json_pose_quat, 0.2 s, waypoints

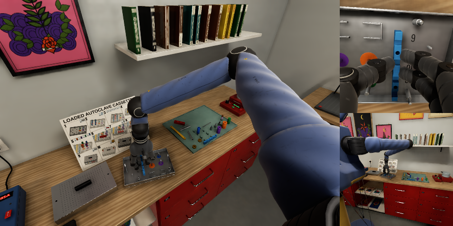R 659 -123 52, 1 6 -100, 15 99 6, 5, tips 0 -14 176, 15 13 178, -15 14 178. Base. Camera 137 -42 759, 73 -34 -59, -42 -91 0
{"arm": {"position": [0.659, -0.123, 0.052], "rotation": [0.001, 0.076, 0.997, 0.030], "gripper": 0.005, "thumb": [0.000, -0.014, 0.176], "index": [0.015, 0.013, 0.178], "middle": [-0.015, 0.014, 0.178]}, "base": [0.000, 0.000, 0.000]}

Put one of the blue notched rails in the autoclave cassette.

{"arm": {"position": [0.660, -0.123, 0.049], "gripper": 0.000, "thumb": [0.000, -0.001, 0.170], "index": [0.015, 0.003, 0.174], "middle": [-0.015, 0.003, 0.174]}}
